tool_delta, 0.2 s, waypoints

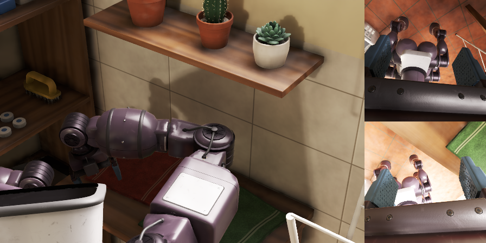R -242 1042 1222, 24 97 4, 94 -24 22, 94. L -359 1086 1073, 0 100 0, 99 0 12, 94. Camera 1988, -1 57 82, 100 2 0

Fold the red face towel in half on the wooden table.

R543484515507498522466 L500500501500500500500
